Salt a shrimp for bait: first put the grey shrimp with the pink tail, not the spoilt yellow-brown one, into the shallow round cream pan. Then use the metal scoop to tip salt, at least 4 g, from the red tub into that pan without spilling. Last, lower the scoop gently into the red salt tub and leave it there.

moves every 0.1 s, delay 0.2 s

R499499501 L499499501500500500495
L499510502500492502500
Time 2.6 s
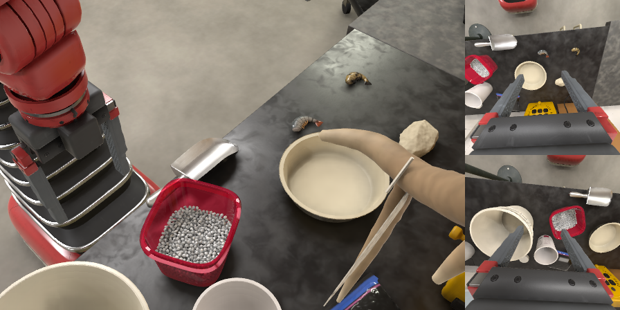C551 R462617330500600500568500574080e419550356 L539604417500600500568500574080e508541455

L499527504500480505490
L499544505500470507500e509519500
L499553505499464509495e512525503
L499556505499461509500e513527502
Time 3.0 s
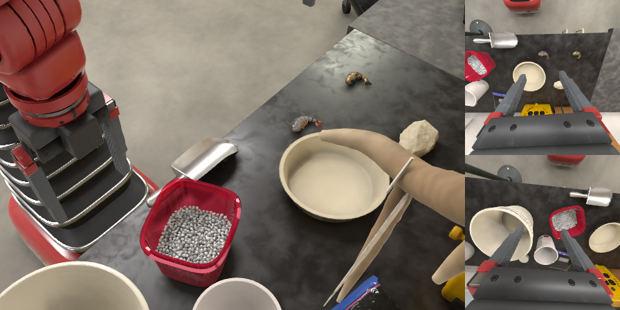C551 R461617330500600500568500574080e419550356 L539609417496600500559502581070e508542455

L499557505499460509494e514532503
L499557505499459509500e514533504
L499558504499459509495e513532505
L499558504499459509500e513536506
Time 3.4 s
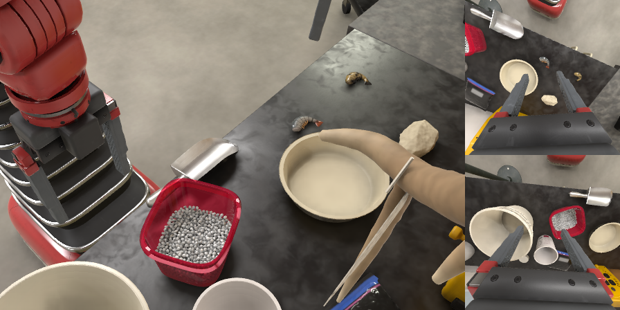C551 R462617330500600500568500574080e419550356 L539627419487599496521506598059e512550456

L500557503499460509495e512543510
L501558504499459509500
L501558504499459509495
L501557504499459509500
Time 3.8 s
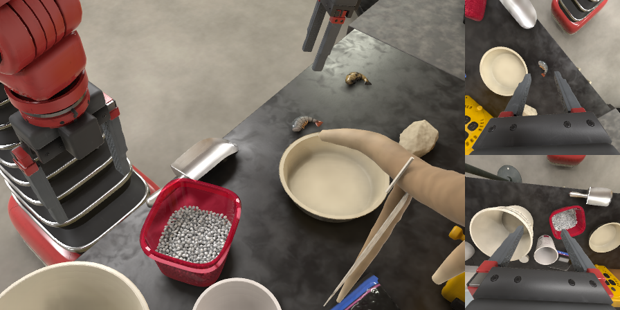C551 R461617330500600500568500574080e419550356 L539645420479597489476506597049e516561458

L502557504499460509500
R498499501 L501547503500467507500
L500530502500479504500
hold
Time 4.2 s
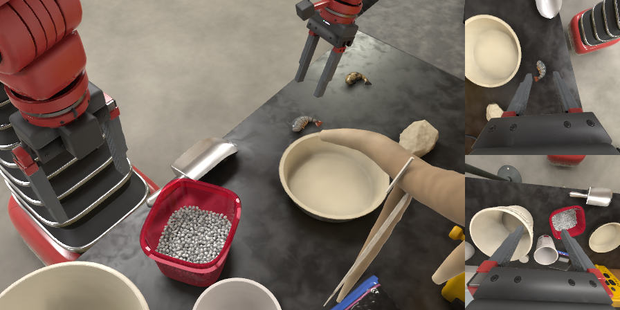C551 R461617330500600500568500574080e419551356 L540663421476595478437502578044e520573461

hold
hold
L499499501
L499499501500500500497
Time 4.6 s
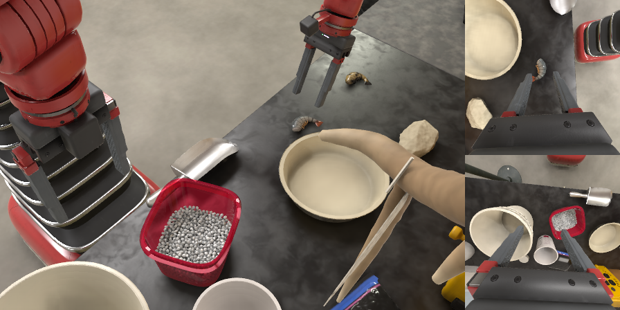C551 R461617330500600500568500574080e419551356 L540669421477594475427500569044e521578462

L496507497
L491520491500501500500
L489528489500502500497
L489531490e493535487
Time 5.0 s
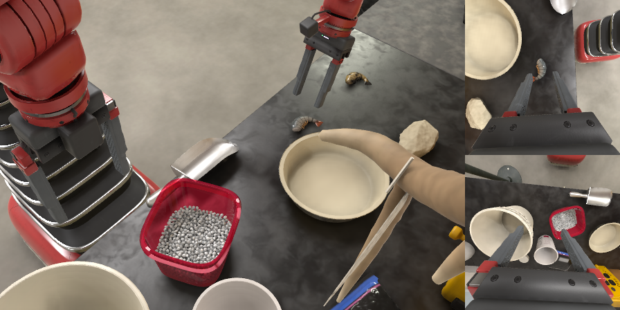C551 R461617330500600500568500574080e419551356 L540670420477594475427500569041e521578462

L493527494499501499497e495530491
L496523498e495529494
L497517500e495526497
L498510501e497519498
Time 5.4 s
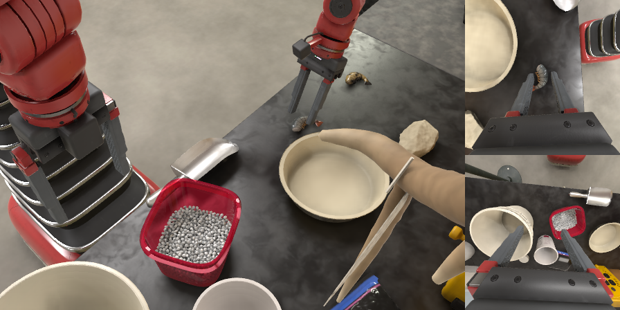C551 R461617330500600500568500574080e419551356 L537679417476594476429500570036e519588459

Le498511498
L499500500500500500497
L499499500500500500500
L499499501500500500497
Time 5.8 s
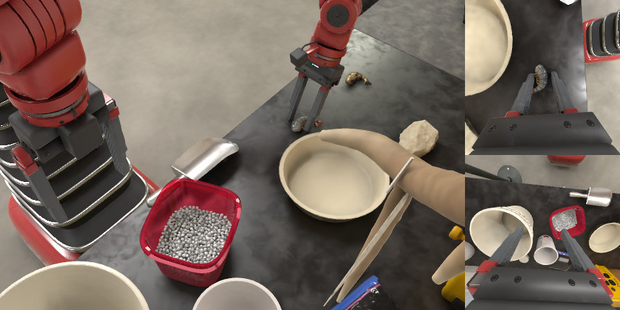C551 R461617330500600500568500574080e419551356 L537683417476594475429500570033e518593459

hold
L498498501500500500497
hold
L497498500500500500497
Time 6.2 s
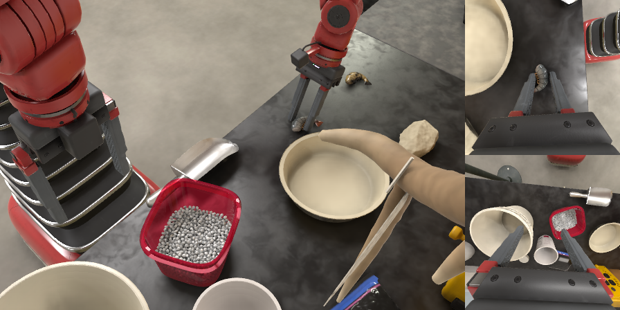C551 R461617330500600500568500574080e419551356 L537683417476594476429500570027e517594459

hold
L498498501500500500497
L498498501
L498498501500500500497
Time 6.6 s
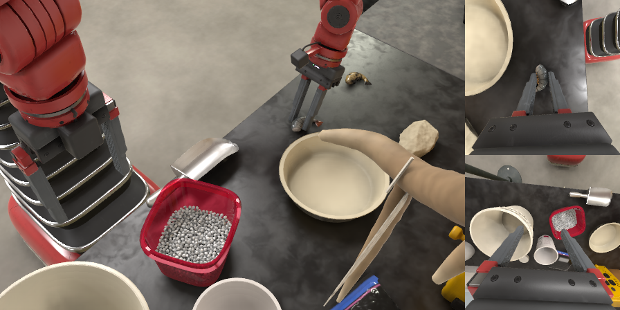C551 R461617330500600500568500574080e419551356 L537683417476594476429500570021e517594458

hold
L498498501500500499497
hold
hold
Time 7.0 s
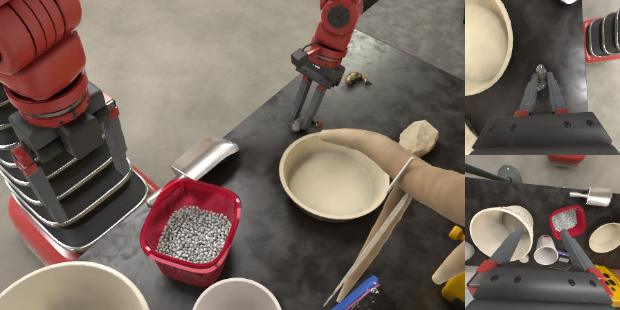C551 R461617330500600500568500574080e419551356 L537683417476594476429499570018e517595458

L498499501499500500497
hold
hold
hold
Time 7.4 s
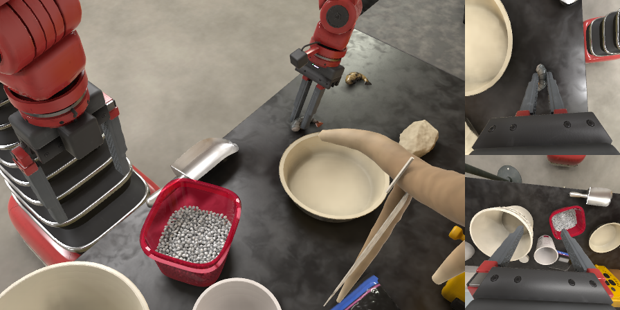C551 R461617330500600500568500574080e419551356 L537683417476594476429500570016e517593458

hold
L498498501
L497497501
hold
L497497501
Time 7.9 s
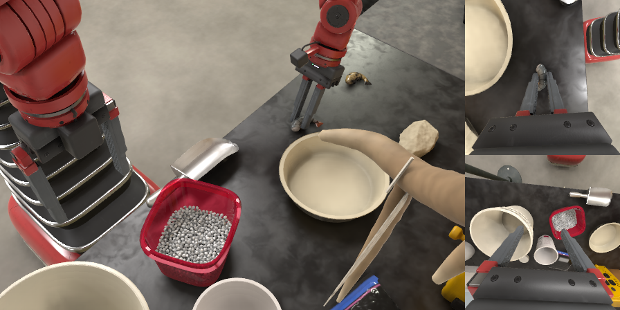C551 R461617330500600500568500574080e419551356 L537683417476594475429500570016e517594459

L497497501500500500500
hold
hold
hold
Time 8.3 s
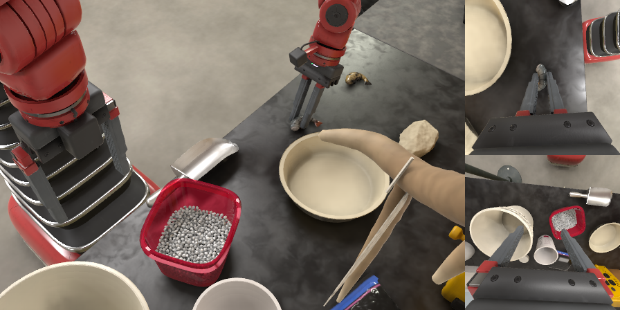C551 R461617330500600500568500574080e419551356 L537683417476594475429500570016e518592459

L499482496498495499500e502483505
L500466493496491498500
L503456490495486497500e500450508
L505457479494482496500
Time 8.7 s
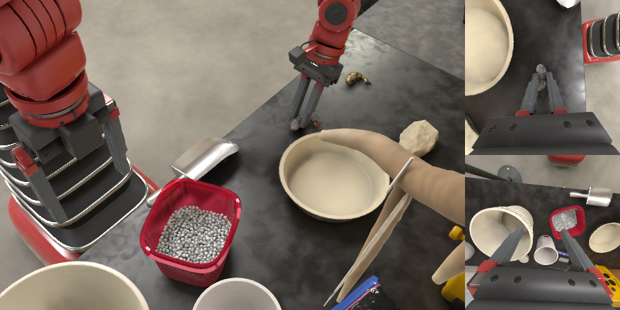C551 R461617330500600500568500574080e419551356 L537681416477594474427501568016e518590459

L508464463493479495500
L512474445493478495500
L513483435492478495500
L514488428492478495500
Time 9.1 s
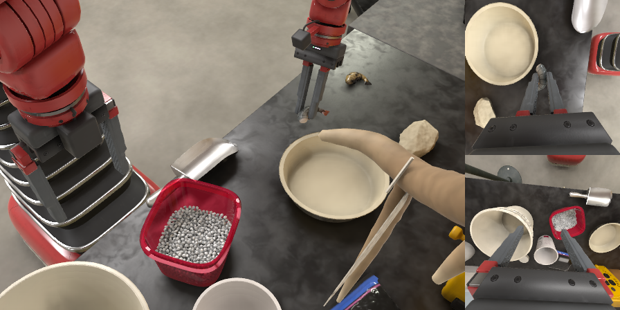C551 R461617330500600500568500574080e419551356 L538668408487592464416509553016e517575459

L513491434492480495500
L508493454495486496500
L503496476497492497500
hold
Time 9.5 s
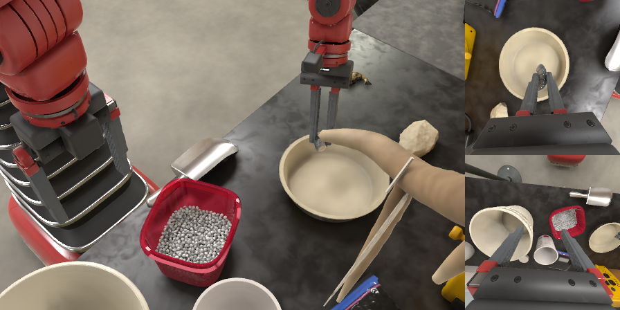C551 R462617330500600500568500574080e419551356 L543665387500590455407516532016e513574448

hold
hold
hold
R499499501 L500512500
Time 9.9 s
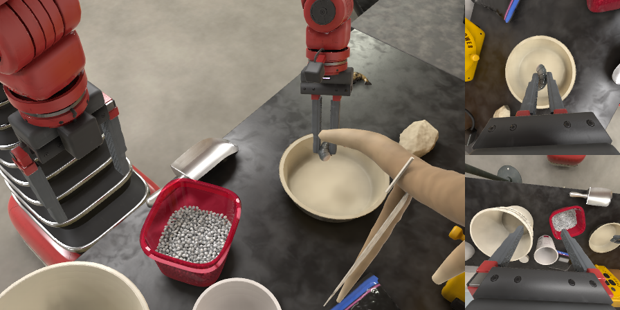C551 R461617330500600500568500574080e419551356 L544664383504589454406519527016e511575444

L500525499
L500535499
L501536499e496544496
L501531500e495538495
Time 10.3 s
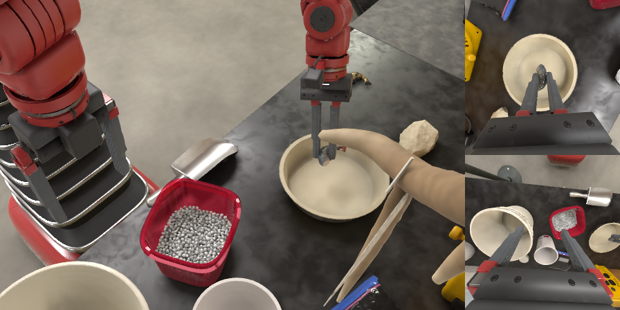C551 R461617330500600500568500574080e419551356 L543669382504589454406518527016e511578443

L500526502500500499517e495534496
L500515502e496523497
Le497514498
hold
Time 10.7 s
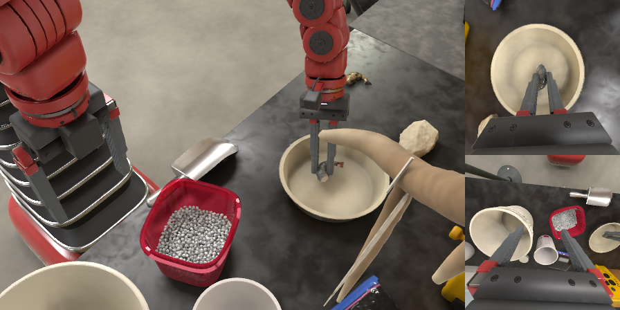C551 R461617330500600500568500574080e419551356 L544678382504589454406518527016e510589442

hold
L499499501
hold
hold
hold
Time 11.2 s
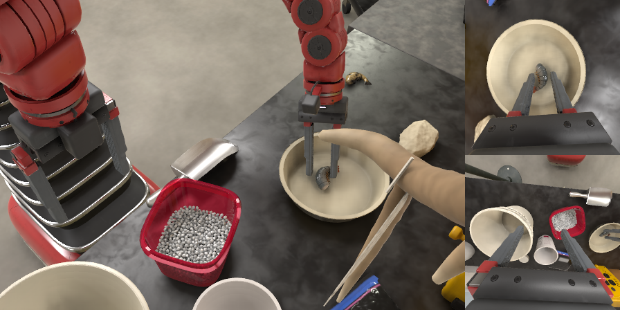C551 R461617330500600500568500574080e419551356 L544680382504589454406519527033e510592442

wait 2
R499498501 L499497501
R499494501e503493500 L498493501e499500500
R499486501e503486500 L498485501e499492500
R499476501e503477500 L498476501e499482499
R499469502e503472499 L498469501e500474499
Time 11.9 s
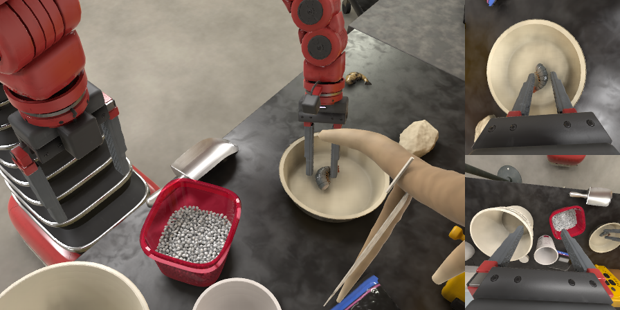C551 R461617330500600500568500574080e419551356 L544680382504589454406519527033e510591442

R499470502e503472499 L498469501e500475499
R499472501e503472499 L499470500e499478499
R499474501e503473499 L499471500e499480499
R499474501e503473500 L499473500e498482499
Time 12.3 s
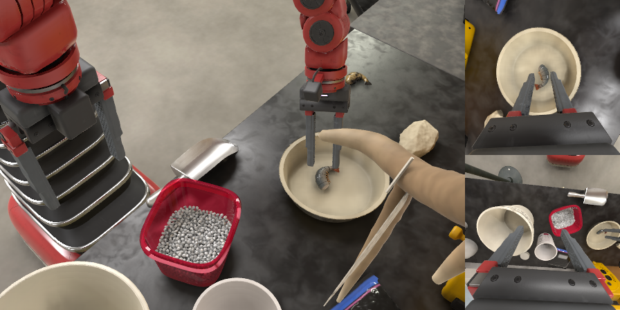C551 R461609330500600500568500574080e419543356 L544672382504589454406519527033e510583442

R499479501e503476500 L499478500e497489499
R499486501
hold
hold
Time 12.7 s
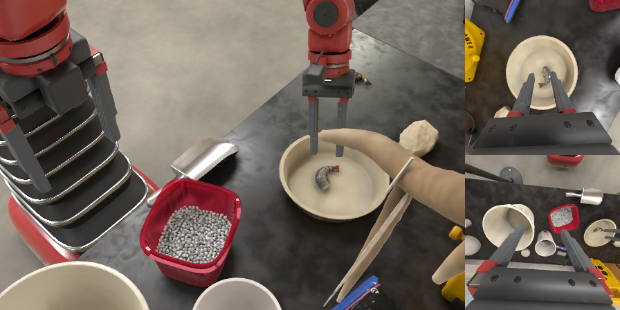C551 R461601330500600500568500574080e419535356 L544664382504589454406519527033e510575442

hold
hold
hold
R499516515506510499491 L503492521500499501500
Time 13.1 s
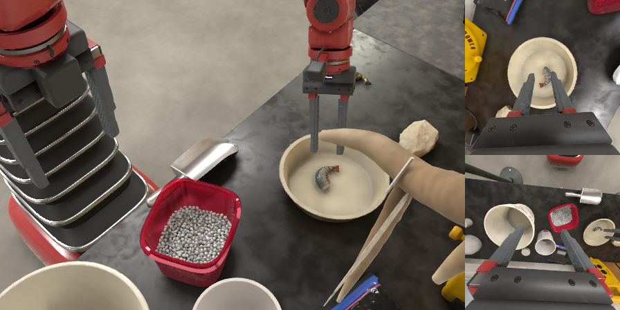C551 R462600330500600500568500574080e419533356 L544663382504589454406519527033e510574442

R500533528512520498483 L509487541502499502500
R501547539517527497500 L514484558503499503500
R502551544519530497490 L516482564503500503500
R502552545519531497500 L516483567503501504500
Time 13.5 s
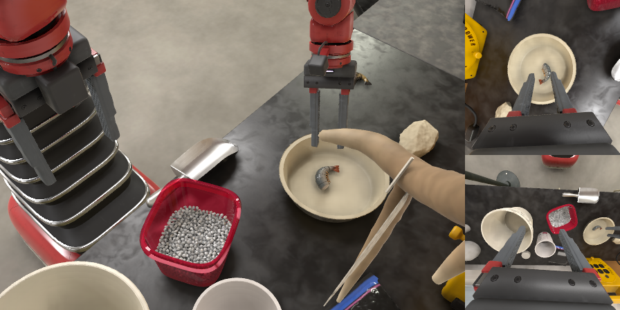C551 R462604333501600505573496568065e419537356 L545662387504589455405518527033e512571445

R503552544520532496491e480529498 L516483567504501504500
R504552544520533496500 L516484567504501504500
R504551541519533496493 L515485565504500504500
R504544535516529497500 L514487557504500503500
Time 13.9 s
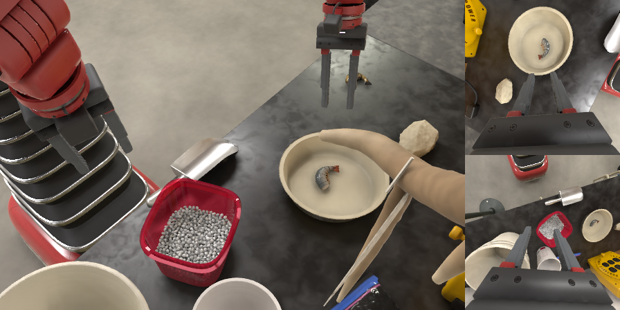C551 R463621346509597524591483538046e414551355 L552657407502591458405515527033e519561457

R506535529514523497500 L512488548
R507529525512519497500e496511501 L509490540503501502500
R506528523511518497500e503499501 L508491534502500502500
R507534522512522497500e504504501 L505494524
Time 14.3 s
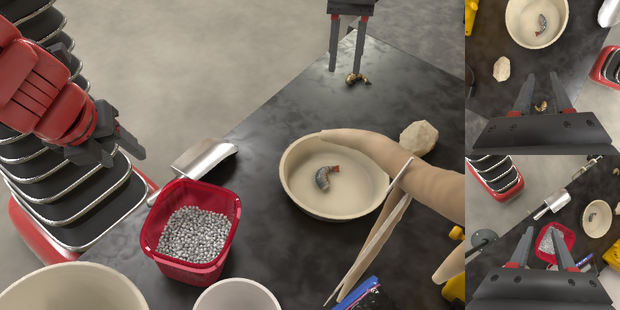C551 R465636358521590537597476504039e408559356 L557653425499592461404511527033e523556468

R509541525514527498500e501518504 L502496514
R513547528516531497500e499534505
R516550531518532497497e500541506
R517552531518533497500e502546507
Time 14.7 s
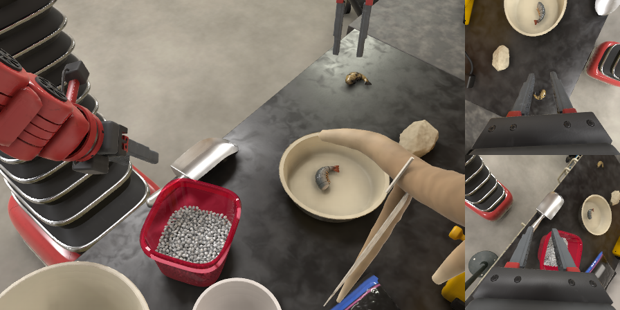C551 R468647366533583544594474479039e408562356 L559651434498593463404509527033e525554473

R516549528517531498500
R511537522512523499500
R505521513
R501508506502506500500
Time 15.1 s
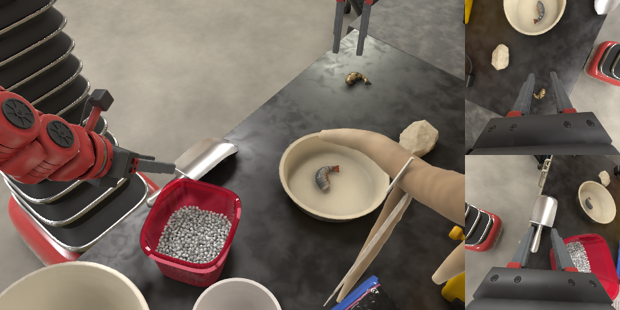C551 R474663375552572546580479444036e408576358 L559651434498593463404509527033e525554474

hold
hold
hold
hold
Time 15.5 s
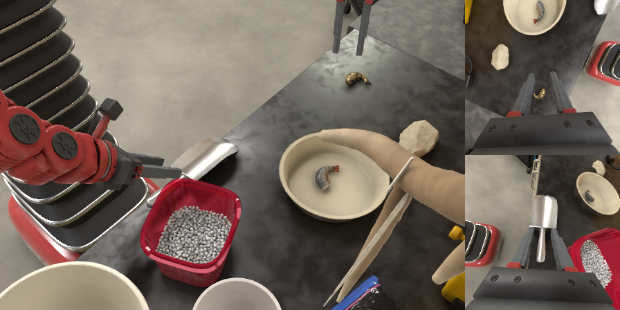C551 R475668378557570544573482434036e407581360 L559651434498593463404508527033e525554474

R499499501
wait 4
R498497500 L500499500
hold
hold
L499498500
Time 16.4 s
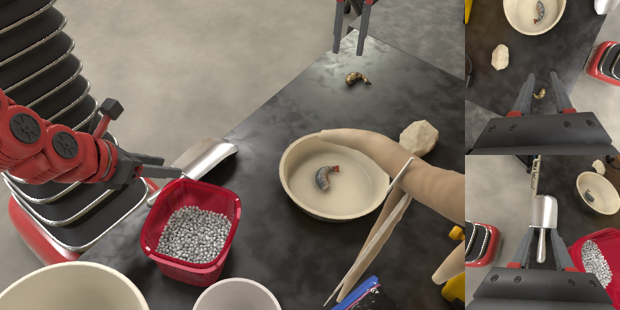C551 R475669378557570544573482434036e407581360 L559651434498593463404508528033e525554474

hold
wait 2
R502509501500500499497
R505520501500500499494
R507528502
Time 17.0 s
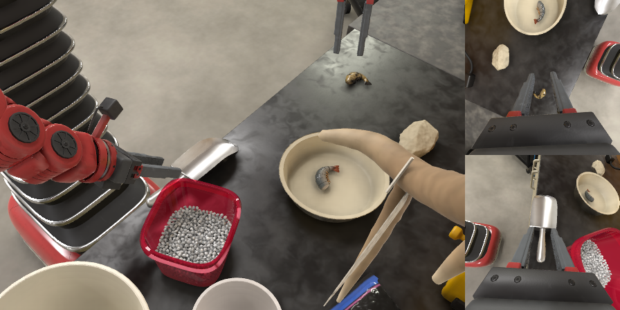C551 R475668378557570544573482434036e406581360 L560651434498593463404508528033e525555473

R507529502499500500500
R506525503
R504518502
R502511502
